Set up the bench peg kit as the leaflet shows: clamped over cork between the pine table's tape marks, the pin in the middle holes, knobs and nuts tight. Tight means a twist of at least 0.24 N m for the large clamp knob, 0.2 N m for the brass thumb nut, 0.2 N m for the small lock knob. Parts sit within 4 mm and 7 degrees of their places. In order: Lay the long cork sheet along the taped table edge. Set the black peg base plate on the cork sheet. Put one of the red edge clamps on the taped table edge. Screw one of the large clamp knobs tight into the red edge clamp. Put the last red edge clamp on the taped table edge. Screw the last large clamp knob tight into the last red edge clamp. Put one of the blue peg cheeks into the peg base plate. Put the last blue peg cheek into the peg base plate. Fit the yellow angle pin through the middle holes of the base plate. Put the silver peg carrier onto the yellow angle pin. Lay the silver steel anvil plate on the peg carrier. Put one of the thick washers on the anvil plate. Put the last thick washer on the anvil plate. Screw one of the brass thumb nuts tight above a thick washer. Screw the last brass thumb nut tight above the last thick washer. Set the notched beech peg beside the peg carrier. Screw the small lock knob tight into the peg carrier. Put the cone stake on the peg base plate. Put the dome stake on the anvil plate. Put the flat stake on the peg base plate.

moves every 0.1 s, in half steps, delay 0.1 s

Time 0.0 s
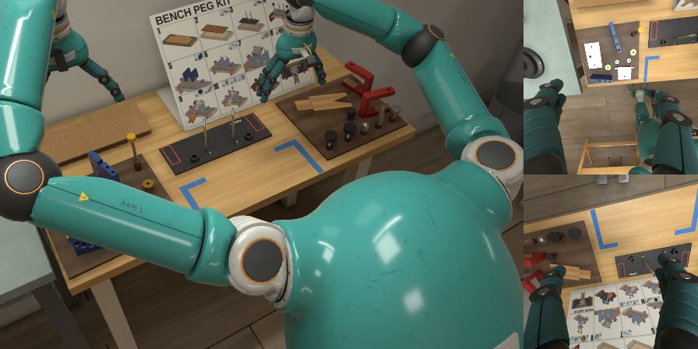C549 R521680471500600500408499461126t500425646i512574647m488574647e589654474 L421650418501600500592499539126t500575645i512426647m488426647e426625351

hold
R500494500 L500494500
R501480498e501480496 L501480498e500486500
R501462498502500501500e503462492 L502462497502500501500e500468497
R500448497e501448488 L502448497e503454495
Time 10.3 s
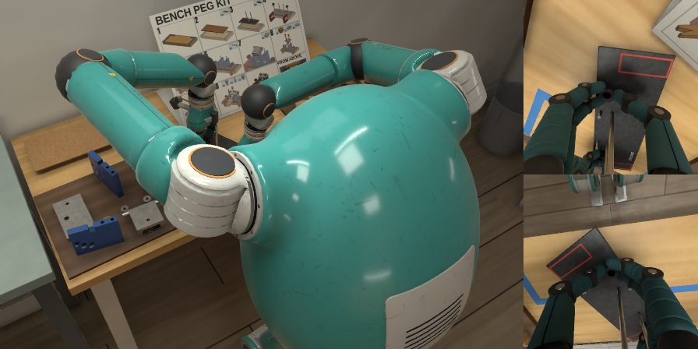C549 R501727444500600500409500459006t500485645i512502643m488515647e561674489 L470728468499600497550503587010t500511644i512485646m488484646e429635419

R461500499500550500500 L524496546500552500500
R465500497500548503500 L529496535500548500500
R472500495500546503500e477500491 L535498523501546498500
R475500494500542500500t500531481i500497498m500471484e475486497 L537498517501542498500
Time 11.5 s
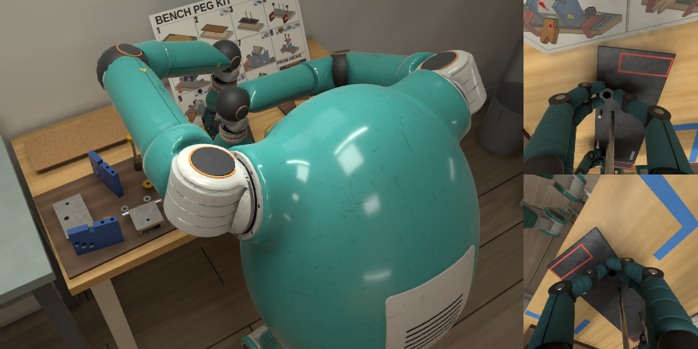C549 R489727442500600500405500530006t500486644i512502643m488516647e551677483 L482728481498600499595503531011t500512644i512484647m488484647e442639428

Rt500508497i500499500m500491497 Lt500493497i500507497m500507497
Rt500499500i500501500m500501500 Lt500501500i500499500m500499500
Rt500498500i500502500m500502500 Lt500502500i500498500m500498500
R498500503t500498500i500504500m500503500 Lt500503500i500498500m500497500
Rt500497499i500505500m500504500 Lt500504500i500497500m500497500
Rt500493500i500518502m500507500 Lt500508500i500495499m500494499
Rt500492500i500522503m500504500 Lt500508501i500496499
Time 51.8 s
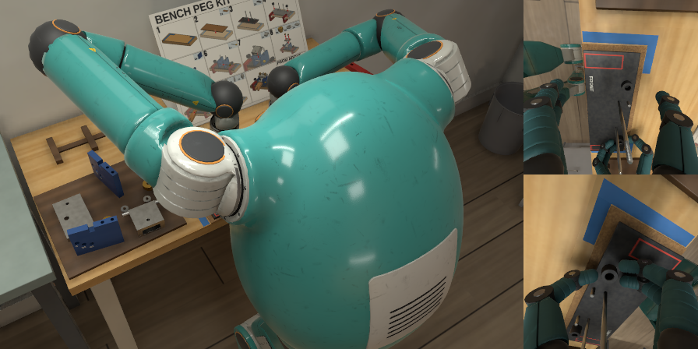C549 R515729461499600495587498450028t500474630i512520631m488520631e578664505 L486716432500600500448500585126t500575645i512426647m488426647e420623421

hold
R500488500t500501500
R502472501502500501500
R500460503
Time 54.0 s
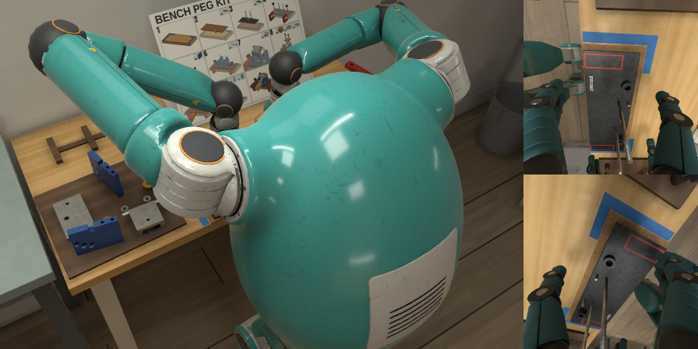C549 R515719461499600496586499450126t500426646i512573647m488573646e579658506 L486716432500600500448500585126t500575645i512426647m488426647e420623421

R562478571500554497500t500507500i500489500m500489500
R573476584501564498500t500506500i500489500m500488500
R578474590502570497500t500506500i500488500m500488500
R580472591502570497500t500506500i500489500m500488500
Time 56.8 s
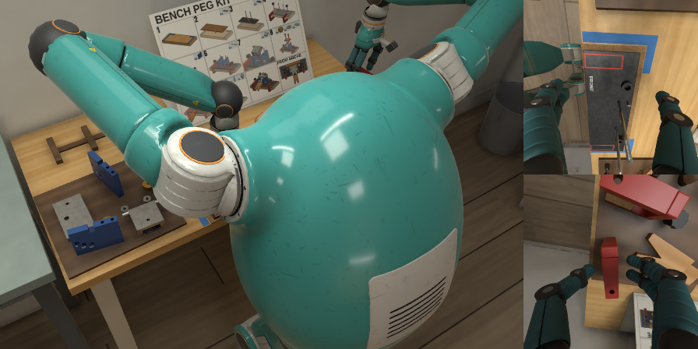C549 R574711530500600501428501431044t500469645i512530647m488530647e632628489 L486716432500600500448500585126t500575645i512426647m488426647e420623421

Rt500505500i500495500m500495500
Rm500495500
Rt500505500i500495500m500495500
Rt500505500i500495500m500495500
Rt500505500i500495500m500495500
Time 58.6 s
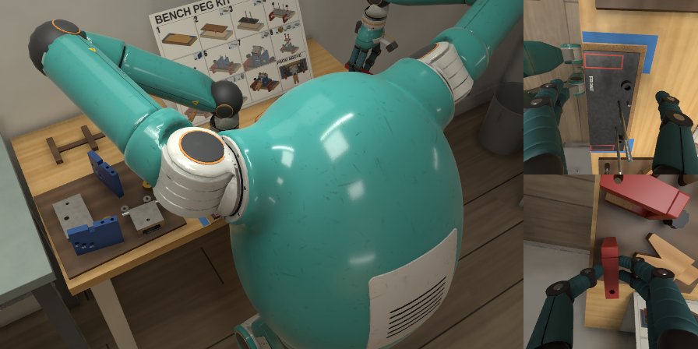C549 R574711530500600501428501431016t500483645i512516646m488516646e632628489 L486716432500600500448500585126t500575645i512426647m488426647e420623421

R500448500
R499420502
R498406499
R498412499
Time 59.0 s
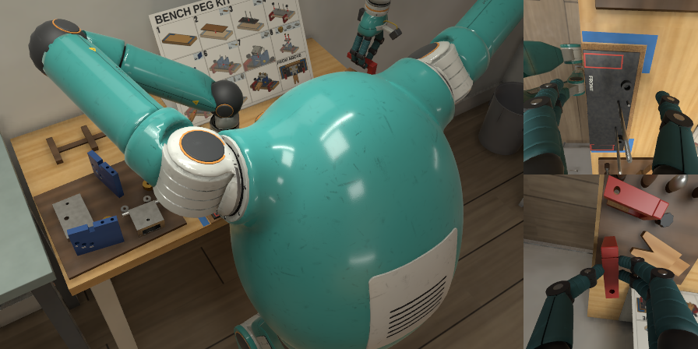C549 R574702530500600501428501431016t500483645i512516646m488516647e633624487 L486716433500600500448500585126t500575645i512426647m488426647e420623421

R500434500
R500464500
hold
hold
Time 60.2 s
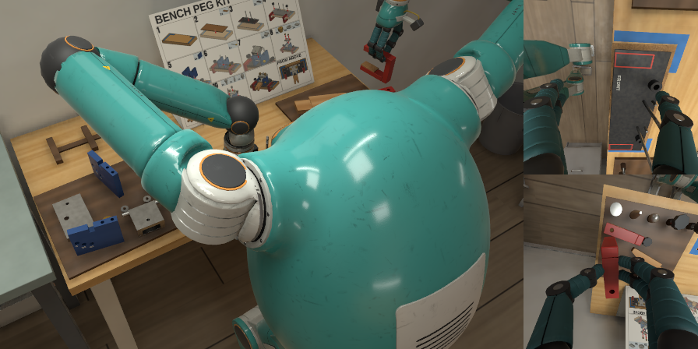C549 R582689519500600501428501430016t500483645i512516646m488516647e642620474 L493717421501600500448501585126t500575645i512426647m488426647e428623409

B444497500
B449498500
B458498500
B470499501
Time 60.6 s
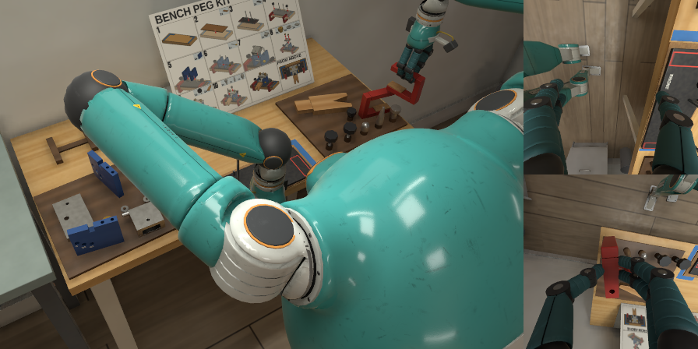C549 R598688496500600501428501430016t500483645i512516646m488516647e656620454 L509716398500600500448500585126t500575645i512426647m488426647e442623389

R497498505 B485500500
hold
hold
hold
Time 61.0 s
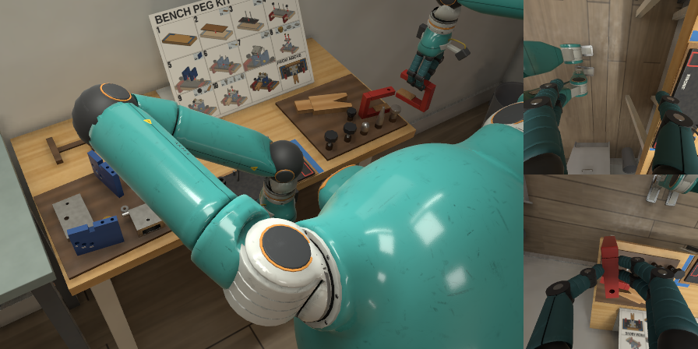C549 R601688491500600501428501430016t500483645i512516646m488516647e661620447 L512716393500600500448500585126t500575645i512426647m488426647e447623382

hold
Rt500519492m500483493
hold
hold
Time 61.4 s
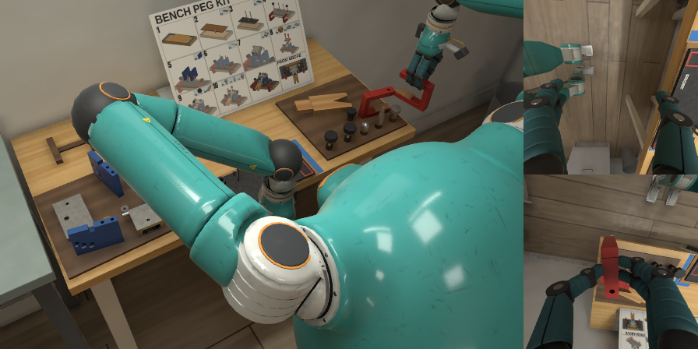C549 R601688492500600501428501430016t500483645i512516646m488516647e660620447 L512716394500600500448500585126t500575645i512426647m488426647e446623382

hold
hold
R482490480500502500500 L500512507499468470500t500495500i500505500m500505500
R463484459500504500500 L498524516500436441500t500488500i500512500m500512500
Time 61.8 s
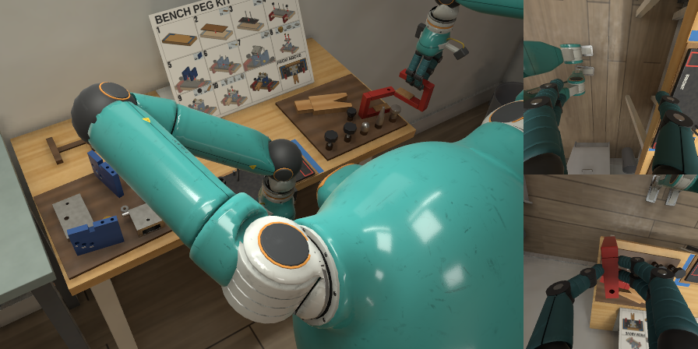C549 R600688491500600501428501431016t500483645i512516646m488516647e660620447 L513717394503600500446502584126t500575645i512426647m488426647e446623382

R437478436500504500500 L494530518501426430500t500488500m500511500e413566370
R426474421500506500500 L497530518501426430500t500490499i500510499m500510499e434564375
R422480413500508500500 L501530520501428430500t500499501i500501500m500501500e454568382
R420490412499508502500 L503530520501430430500t500488503i500510502m500510502e470574390
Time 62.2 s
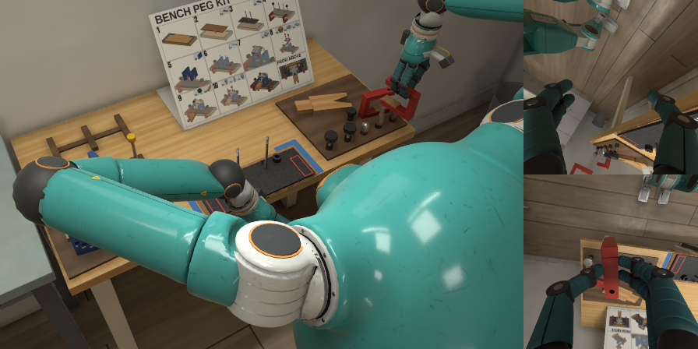C549 R589685479500600501426501433016t500483645i512516646m488516647e658621450 L513722398543589511420533550106t500562646i512439647m488439647e430636358

R421506417499508502500 L502530518503432431500t500501500i500502500m500502500e484574405
R426524421497508500500 L503532517505434430500t500500498e495570430
R437536430497508500500 L503528517506438436500t500501499i500500499m500500499
R444542438500508500500 L503528517507444441500t500502499i500498499m500498499
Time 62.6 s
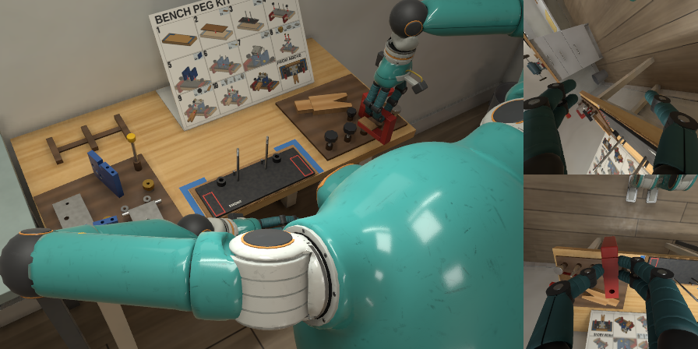C549 R572687460500600501422501438016t500483645i512516646m488516647e647628459 L514727403569559542432573510098t500559646i512443647m488444647e426651339

R445556439500508500500 L507530517511446439500t500499500
R442568437499508502500 L509530519514444439500
R440578433499508502500 L509530519516444440500
R440580436499508502500 L511528520519446442500
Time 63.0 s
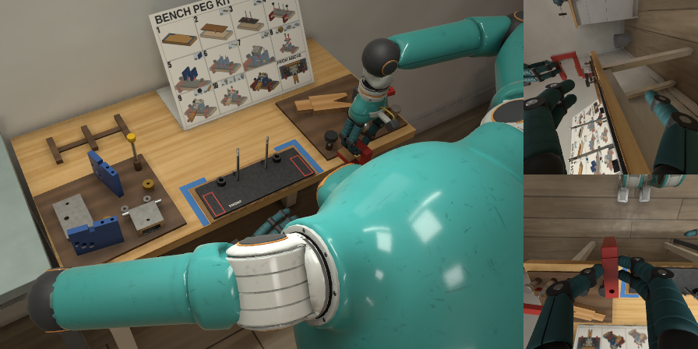C549 R558702445500600500418500443016t500483645i512516646m488516647e632640466 L515734409561519577476597494100t500559646i512442646m488442646e431669334

R447574443500508500500 L508520513515460459500
R455564453500506500500 Lt500501500
R462556473e455542495 L499502502502494497500
R472552495499502502500e475530494
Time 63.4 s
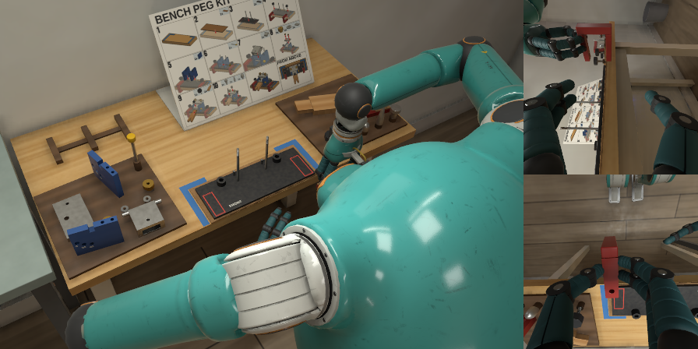C549 R548716434500600500415500447016t500483645i512516646m488516647e614656468 L516736411544500590500600500100t500559646i512442646m488442646e441687330

R485534504 L503500500
hold
hold
hold
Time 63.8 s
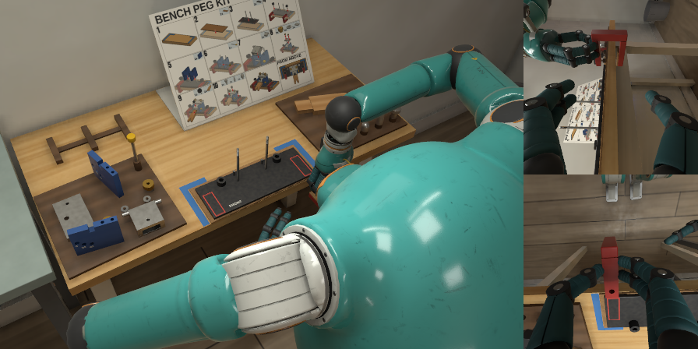C549 R544724434500600500414500448016t500483645i512516646m488516647e611661467 L516736411543500590500600500101t500560646i512442646m488442646e441688330

R486498520502498504500
R474500540503498507500
R469498554
R468496556500500503500
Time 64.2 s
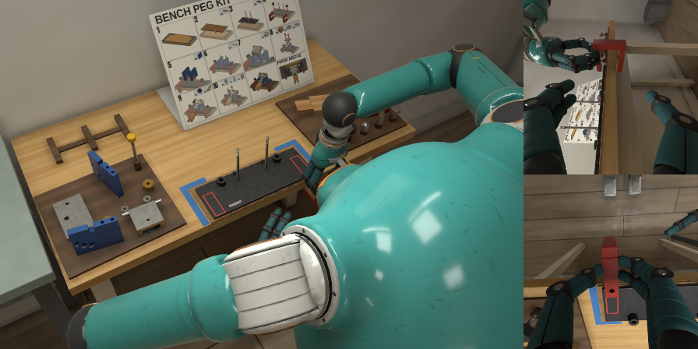C549 R540725439497600501415498447016t500483645i512516646m488516647e611660467 L516737411543500590500600500101t500560646i512442646m488442646e441688329

R469494551
R472496544
R480496532
R487496522
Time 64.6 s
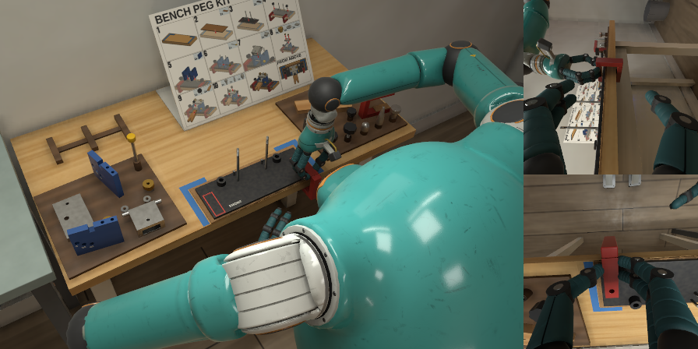C549 R534725450496600500415497447016t500483645i512516646m488516647e608659468 L516736411543500590500600500101t500560646i512442646m488442646e441688330

R494498513
R498502503
hold
hold
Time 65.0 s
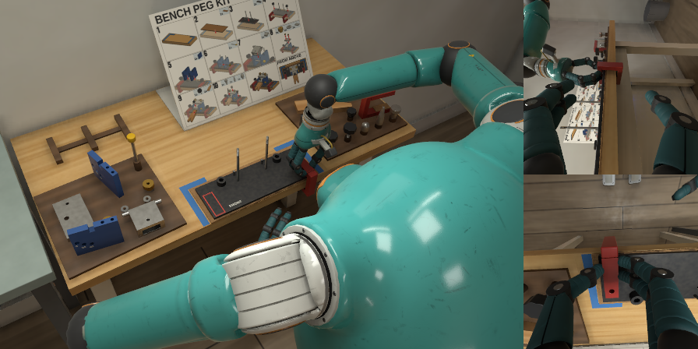C549 R532725452496600501415497447016t500483645i512516646m488516647e607659468 L516736411543500590500600500101t500560646i512442646m488442646e441688330

hold
R500500500t500510496i500492497m500491496
Rt500500499i500499500m500499500
Rt500499500i500502500m500502500
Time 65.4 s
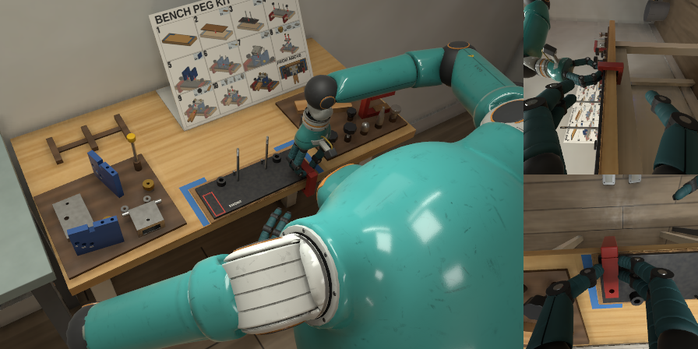C549 R532725452496600501415497447016t500482645i512516646m488516647e607659468 L516736411543500590500600500101t500560646i512442646m488442646e441688330

Rt500498500i500503500m500503500
Rt500497500i500504500m500504500
Rt500494500i500506500m500506500
hold
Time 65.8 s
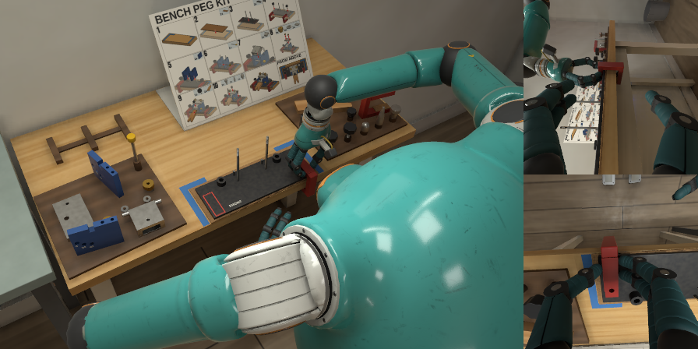C549 R532725452496600501415497447022t500480645i512519647m488519647e607659468 L516736411543500590500600500101t500560646i512442646m488442646e441688330

hold
hold
hold
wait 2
R500480500
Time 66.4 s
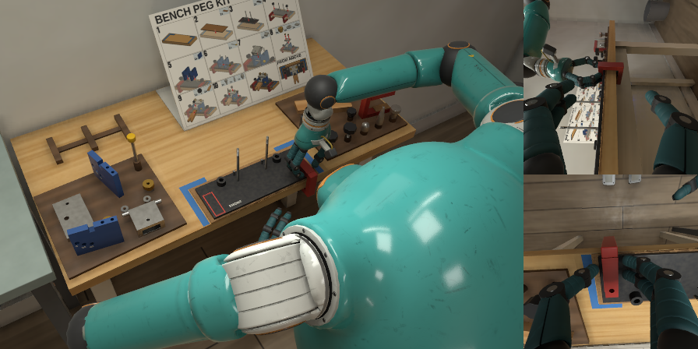C549 R532725452496600501415497447032t500474645i512524647m488524647e607659468 L516737411543500590500600500101t500560646i512442646m488442646e441688330

R502458501t500496500i500504500m500505500 L500500503t500499500i500501500m500501500
R511446513500496500500t500493500i500507500m500507500 L509500519t500495501i500504501m500504501
R521448525501488498500t500494500 L521500537t500499500i500501500m500501500
R533456543500460497500 L531500556t500496500i500504500m500504500
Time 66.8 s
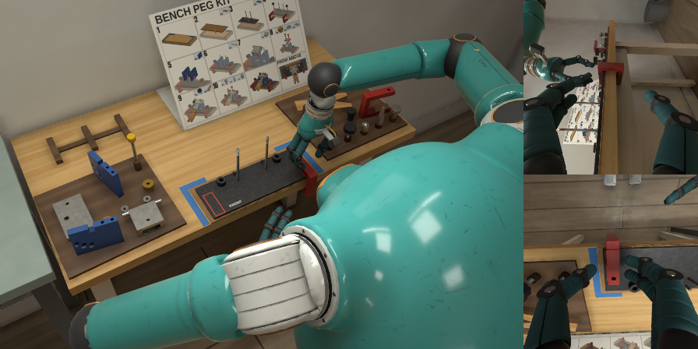C549 R533718453496600501416497446039t500471645i512527647m488527647e609655469 L516737413543500590500600500099t500558646i512442647m488443647e442689331

R541468556498434496500 L538500571t500501499i500499500m500499500
R548476564501426496500 L543500577i500499500m500499500
R548480564501432496500 L540500575
R542486554500444497500 L534498563
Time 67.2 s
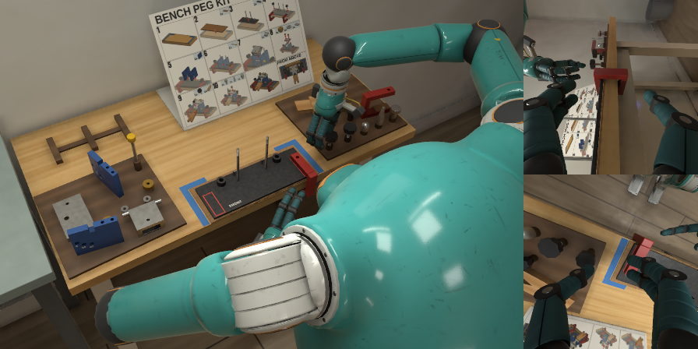C549 R542710464498600500444499417046t500468645i512531647m488531647e618647469 L524737427543500590500600500096t500557646i512444647m488444647e448694340

R529490538500458497500 L523500543
R516494519501478498500 L513500524
hold
R500500500
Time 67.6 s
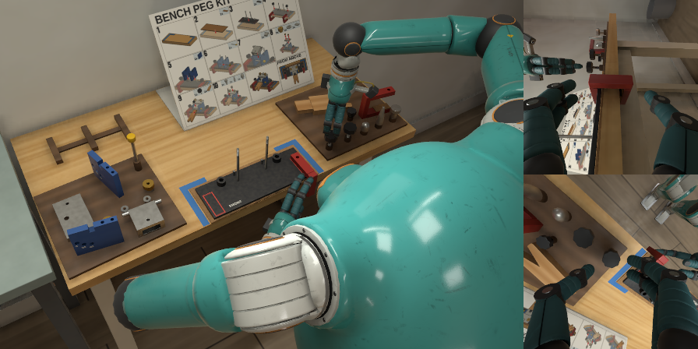C549 R549708473500600500473500404046t500468645i512531647m488531647e624644468 L530737438543500590500600500097t500558645i512443647m488444647e453697347

hold
R499504502 L502500501
R499520502498500499500 L510500514500498500500
R499536502 L516500529
R499542502499500502500e498514499 L518500537498498499500
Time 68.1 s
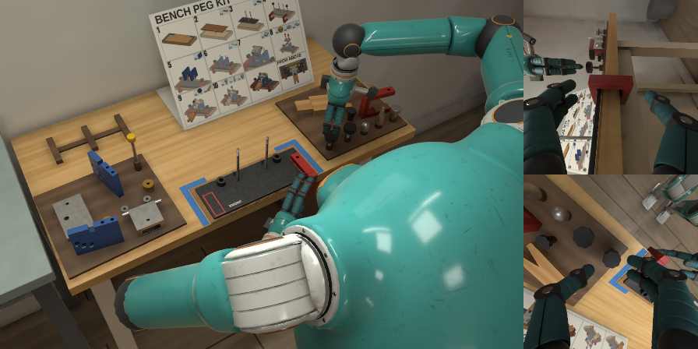C549 R549709473500600500473500404046t500468645i512531647m488531647e623645468 L530737438543500590500600500097t500558645i512443647m488444647e454697348

R500540500 L518500537
R500528500 L513502526
R500520500 L507500517
L503498510
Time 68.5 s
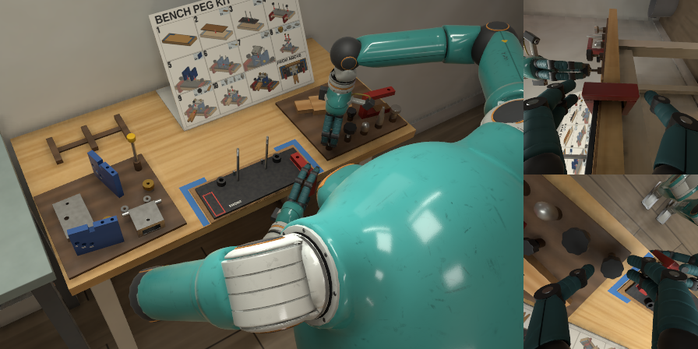C549 R548718473499600499473499404046t500468645i512531647m488531647e623648468 L534737446542500591501600499097t500558645i512443647m488444647e459699353

hold
R500500500
Rt500504500i500496500m500495500 Lt500495500i500504500m500504500
Rt500505500i500495500m500494500 Lt500494500i500505500
Ri500495500 Lm500505500
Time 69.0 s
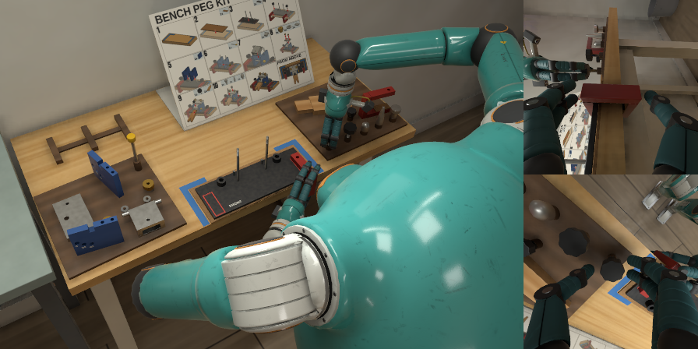C549 R548719474499600499473499404046t500468645i512531647m488531647e623648468 L535737447542500591501600499097t500558645i512443647m488444647e460699353

Rt500505500i500495500m500494500 Li500505500m500505500
Rt500505500i500495500m500494500 Li500505500m500505500
Rt500505500i500495500m500494500 Lt500499500i500505500m500505500
Rt500505500i500495500m500494500 Lt500497500i500505500m500505500
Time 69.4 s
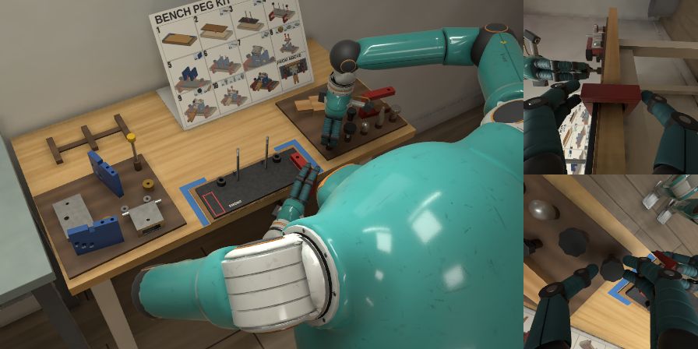C549 R548719473499600499473499404033t500474645i512525647m488524647e623648468 L535737447542500591501600499086t500552645i512449647m488449647e460699353

Rt500499500i500495500m500499500 Lt500496500i500505500m500505500
Rt500501500i500499500m500498499 Lt500496500i500505500m500505500
Rt500509497i500494498m500492497 Lt500496500i500505500m500505500
Rt500518494i500490496m500487495 Lt500497500i500499500m500500499
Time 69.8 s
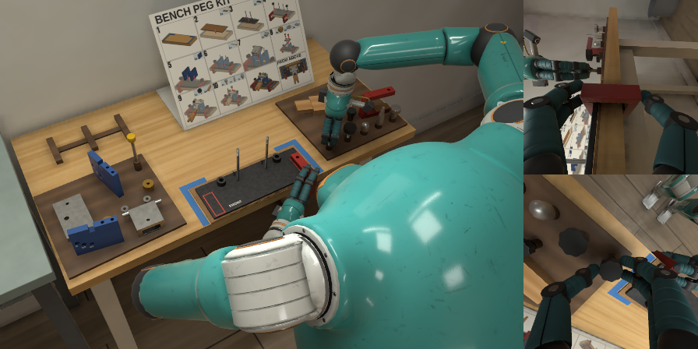C549 R548719473499600499473499404028t500476646i512521647m488521647e623648468 L535737447542500591501600499078t500549645i512455647m488455647e460699353

Ri500489496m500488496 Lt500497500i500499500m500499500
Rm500488496 L500502500i500503500m500503500
Lt500489500i500511500m500511500
Lt500481498i500518498m500518498
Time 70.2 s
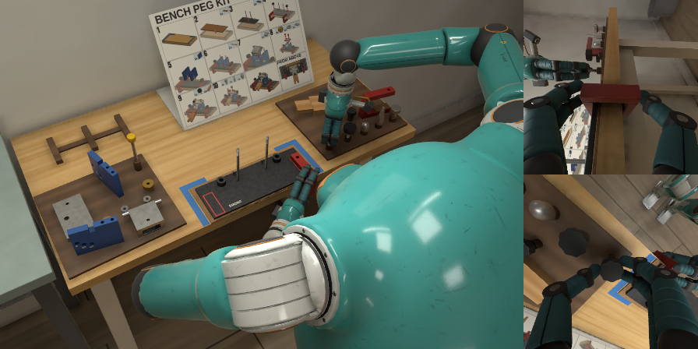C549 R548719474499600499473499404024t500478645i512520646m488519646e623648468 L535737447542500591501600499074t500546645i512455647m488455647e460699353

Lt500478497i500520498m500520498
Lt500477496i500521497m500521497
R500496500
R498478499 L500498500
R495460497500496500500 L500496500
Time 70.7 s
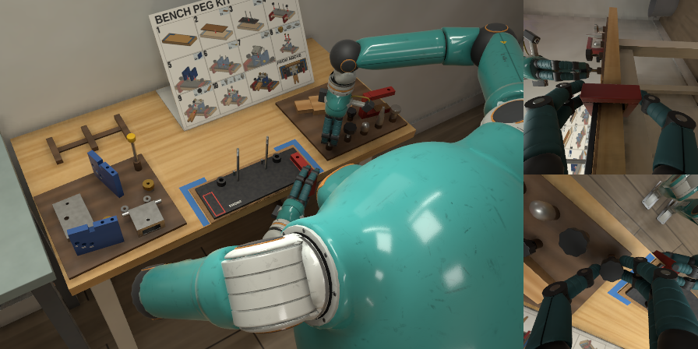C549 R548719473499600499473499404024t500478645i512520646m488519646e623648468 L535737447542500591501600499070t500544645i512457647m488457646e460699353

R484460491500482500500 L500494500
R472472485500462500500 L500492500
R468480480500436500500 L500490500501500498500
R468484480500416500500 L500490500i500518498m500518498
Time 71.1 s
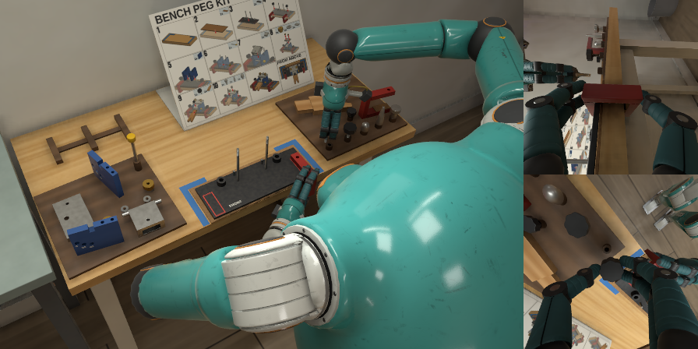C549 R545711472499600499487499401024t500478645i512520646m488519646e620645469 L535736447542501591501600499070t500546645i512458646m488459646e459699353

R465486477500406500500t500516494i500488496m500487496
R463484476501404498500t500518493i500487495m500485495
R461486475501406498500t500520492i500485495m500484495e459488505
R463488476500406500500t500521491i500484494m500483494
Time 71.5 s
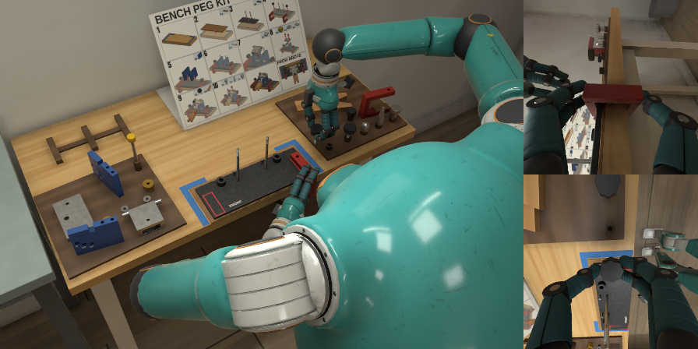C549 R538708467500600500552500415024t500478645i512520646m488519646e612645470 L534735447542500591502600499070t500547645i512459647m488460646e459699353

R468490480500406500500
R473494483500414500500
R474506484500448500500
R479516485500482500500
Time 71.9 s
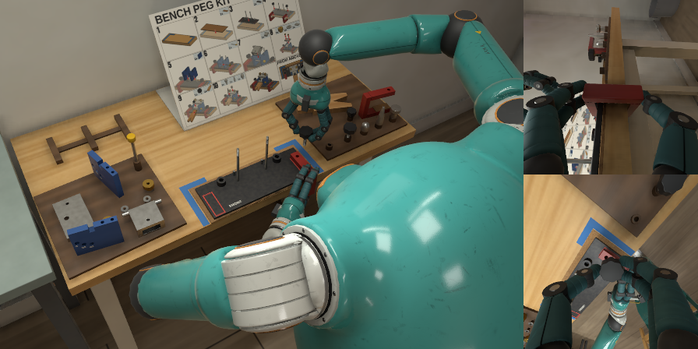C549 R530706462500600500596500472024t500479645i512520646m488519647e605643471 L534735447542500591502600499070t500547645i512459647m488460646e459699353

R487514491
hold
hold
hold
R500502500
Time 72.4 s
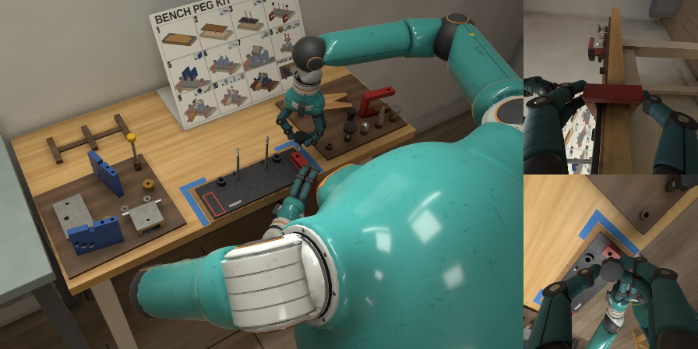C549 R527708460500600500597500475024t500479645i512520646m488519647e601645470 L534735447542500591502600499070t500547645i512459647m488460646e459699353

R499506502
R499510502
R498510499
R498510499
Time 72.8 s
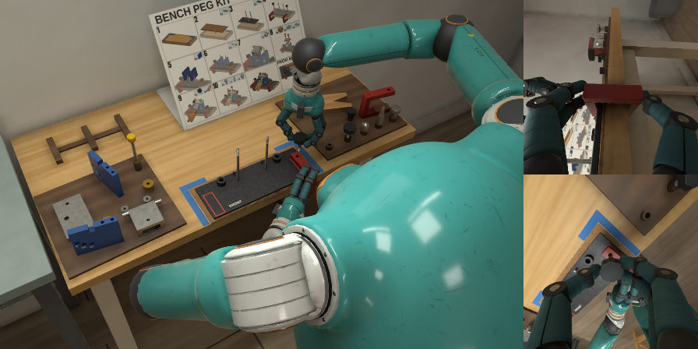C549 R527709461500600500597500475024t500479645i512520646m488519647e601646470 L534735447542500591502600499070t500547645i512459647m488460646e459699353

R499510502
R499510502
R500508500
R500508500
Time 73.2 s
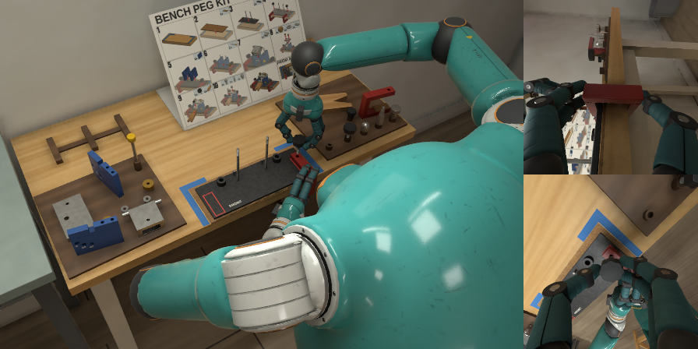C549 R527712461500600500597500475024t500479645i512520646m488519647e601647470 L535735447542500591502600499070t500547645i512459647m488460646e459699353

R500510500
R501510498
R501510498
R500510500
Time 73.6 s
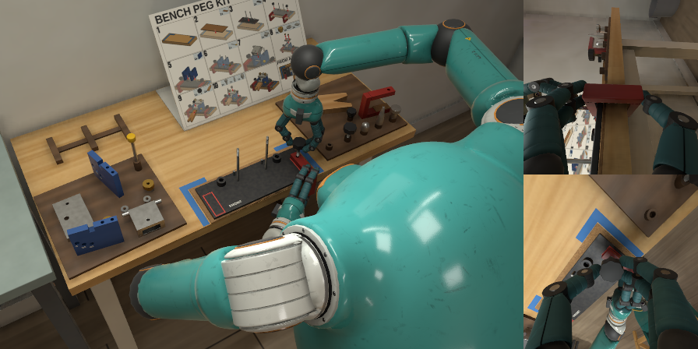C549 R527714461500600500597500475024t500479645i512520646m488519647e601648470 L535735447542500591502600499070t500547645i512459647m488460646e459699353

R500510500
R500510500
R500510500
R500506500
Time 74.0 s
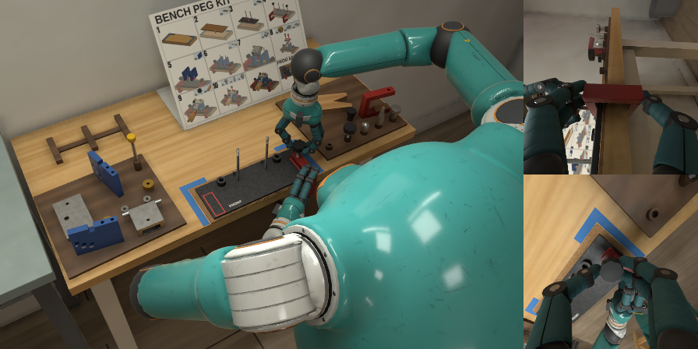C549 R527716461500600500597500475024t500479645i512520646m488519647e601649470 L535735447542500591502600499070t500547645i512459647m488460646e459699353

hold
hold
R500500500502544501500t500519492i500485494m500484494
R500500500502588501500t500518493i500486495m500485495
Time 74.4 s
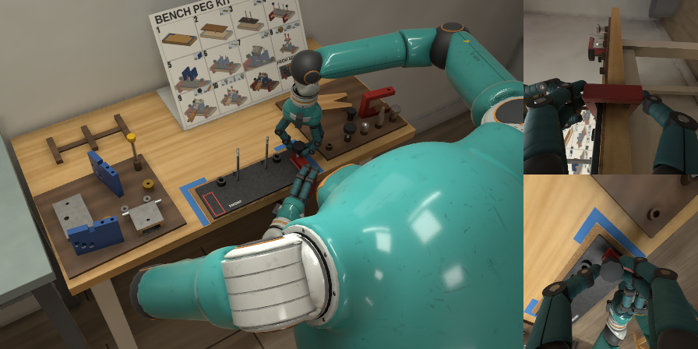C549 R527717461500600500597500475024t500479645i512520646m488519647e601650470 L535735447542500591502600499070t500547645i512459647m488460647e459699353

R500500500500602500500t500514495i500489496m500488496e500504497
R502500501500604500500t500511497i500492498m500491498
R502498501502604501500t500510497
R503502500502606501500i500493498
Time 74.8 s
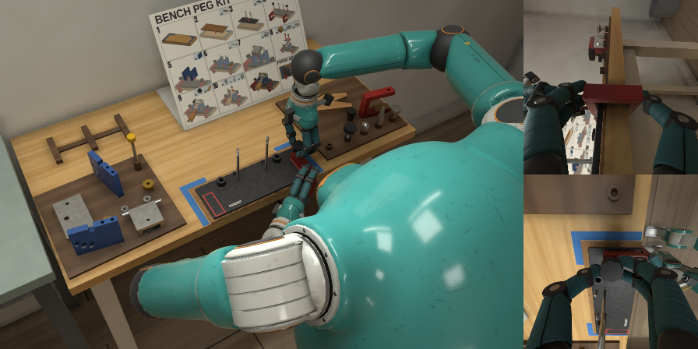C549 R527717461500600500548500412025t500478645i512520646m488520647e601651469 L534735447542500591502600499070t500547645i512459647m488460647e459698353

R503498500502606501500m500491497
R503498500500606500500
R500500500500606500500t500510497
R501500498502604501500 L500498500
